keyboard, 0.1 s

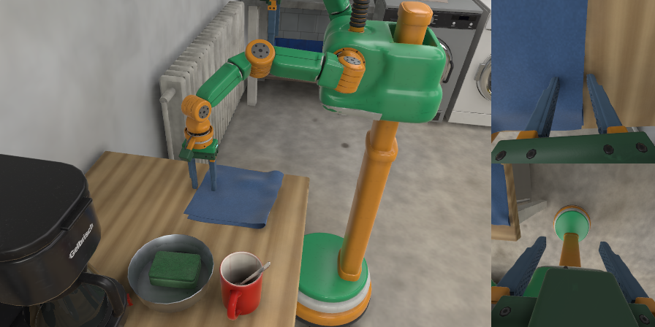R 82 363 1084, 0 100 0, 20 0 98, 80. L -104 652 768, 2 100 -1, -98 3 19, 40. Camera 1516, 0 60 80, 100 -1 0

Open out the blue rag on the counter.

L> a1 r1 k1 l2
